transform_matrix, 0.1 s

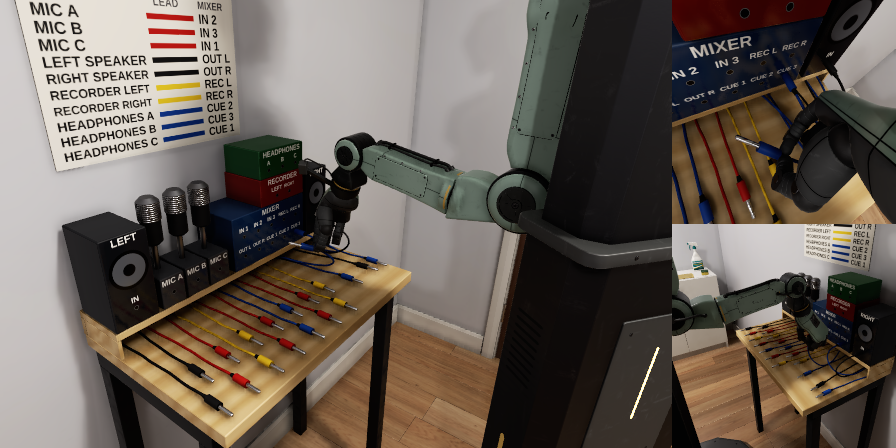R 405 263 85, -31 33 -89, 91 -19 -38, 0, tips 22 46 128, 26 65 130, 8 54 76, -14 52 68. Base. Camera -464 469 539, 88 -25 -39, -27 -96 2
matrix: 0.290 0.906 -0.307 0.405 0.927 -0.186 0.326 0.263 0.239 -0.379 -0.894 0.085; gripper: 0.000; thumb: 0.022 0.046 0.128; index: 0.026 0.065 0.130; middle: 0.008 0.054 0.076; ring: -0.014 0.052 0.068
base: 0.000 0.000 0.000

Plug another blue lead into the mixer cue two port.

matrix: 0.558 0.801 -0.216 0.417 0.782 -0.420 0.461 0.272 0.278 -0.426 -0.861 0.085; thumb: 0.023 0.054 0.124; index: 0.027 0.056 0.125; ring: -0.014 0.051 0.068
base: 0.000 0.000 0.001
